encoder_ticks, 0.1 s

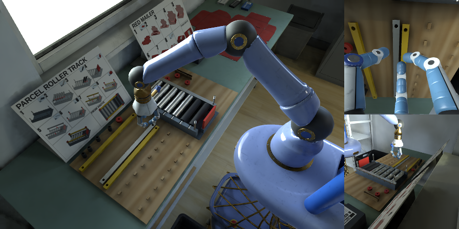R joints 2 50 32 81 -31 58 -115, 580 163 109, 0 -2 -100, -89 46 -1, 22, tips 0 -34 146, 10 6 146, -10 6 147. Torso joints 520. Base. Camera 172 580 900, 34 -50 -79, -83 -56 0
2073,2622,2417,2972,1699,2707,739,22,0,-34,146,10,6,146,-10,6,147,520,0,0,2048

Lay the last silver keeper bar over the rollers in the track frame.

2011,2680,2445,2903,1664,2728,646,22,0,-34,146,10,6,147,-10,6,147,520,0,0,2048
